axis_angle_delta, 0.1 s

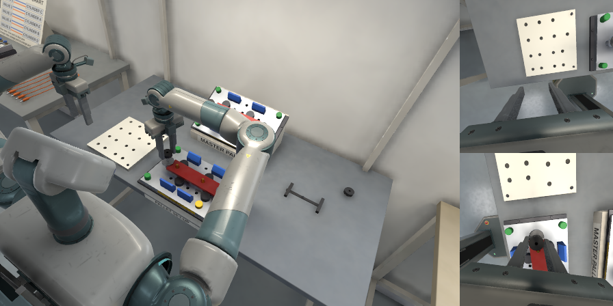R 499 179 106, 0 0 -100, 97 -26 0, 39. L 399 493 185, 0 0 -100, 0 -100 0, 66. Base. Camera -45 -347 867, 64 31 -71, 52 -85 9

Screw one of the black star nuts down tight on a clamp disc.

right position: 0.0 0.0 -0.2; rotation: -0.04 -1.00 0.07 0.2; gripper: 2.9
left position: 0.0 0.0 0.0
base: 0.0 0.0 0.0
